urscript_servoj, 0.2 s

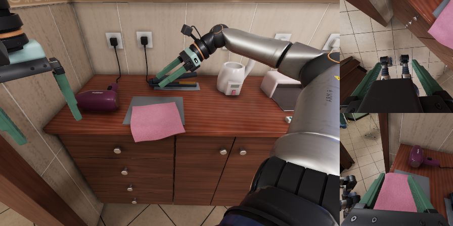R joints -21 104 26 83 152 -67 114, 480 -380 1030, 44 69 -57, 84 -55 -1, 59. L joints 132 -3 -102 63 -47 97 -116, 408 -47 1076, 0 0 -100, 0 -100 0, 80. Torso joints 237. Camera 102 -60 1269, 57 -54 -62, -69 -72 0
servoj([-0.3724, 1.8120, 0.4465, 1.4556, 2.6445, -1.1736, 1.9980]) # right
rq_move(66) # right
servoj([2.2959, -0.0454, -1.7864, 1.1057, -0.8195, 1.6979, -2.0214]) # left
rq_move(0) # left
set_torso([0.237])

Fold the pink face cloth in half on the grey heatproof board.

servoj([-0.3648, 1.8219, 0.4453, 1.4481, 2.6523, -1.1812, 2.0024]) # right
servoj([2.2999, -0.0517, -1.7803, 1.0838, -0.8184, 1.7154, -2.0276]) # left
set_torso([0.212])
